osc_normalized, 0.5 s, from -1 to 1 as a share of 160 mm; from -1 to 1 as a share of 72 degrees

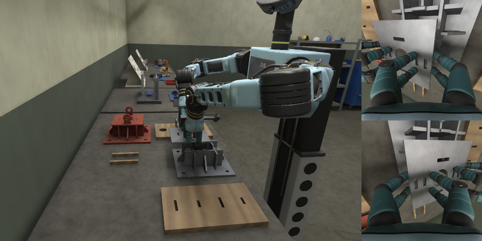R 386 -57 124, 1 44 -90, 2 90 44, 37, tips 19 -30 132, 19 23 131, -19 23 131, -19 -30 132. L 387 51 124, -1 -44 -90, 1 90 -44, 25, tips 19 25 131, 19 -16 129, -19 -16 129, -19 26 131. Base. Camera 551 840 498, -14 -93 -35, -99 14 3

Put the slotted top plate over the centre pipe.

[-0.001, 0.010, 0.000, -0.001, 0.000, 0.000, 0.55, 0.000, 0.017, -0.005, 0.000, -0.015, -0.006, 0.000, -0.014, -0.006, 0.000, 0.019, -0.012, -0.001, 0.010, -0.001, -0.001, 0.000, 0.000, 0.67, 0.000, 0.013, 0.005, 0.000, -0.029, 0.008, 0.000, -0.017, 0.005, 0.000, 0.026, 0.009, -0.352, 0.158, 0.000]
